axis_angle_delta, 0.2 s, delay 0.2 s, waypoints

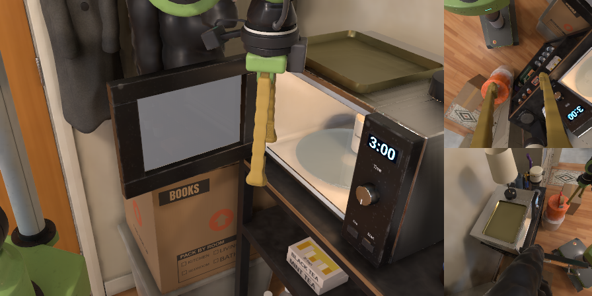R 472 186 282, 0 2 -100, -9 100 2, 96. Camera 572 -323 612, -26 81 -53, 95 31 1

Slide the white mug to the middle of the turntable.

position: 0.6 11.2 -10.2; rotation: 0.24 -0.11 0.96 39.8; gripper: 9.0
